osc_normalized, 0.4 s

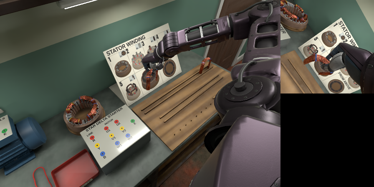R 383 -457 195, -2 -11 -99, 99 -16 0, 4, tips 12 25 105, 14 45 106, 6 37 58, -8 34 52, -18 34 47. Base. Camera 161 58 674, 32 -59 -74, -90 -43 -4

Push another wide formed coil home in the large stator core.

[0.192, 0.187, 0.001, -0.001, 0.001, 0.059, 0.99, 0.000, 0.000, 0.000, 0.000, 0.000, 0.000, 0.000, 0.000, 0.000, 0.000, 0.000, 0.000, 0.000, 0.000, 0.000, 0.000, 0.000, 0.000]
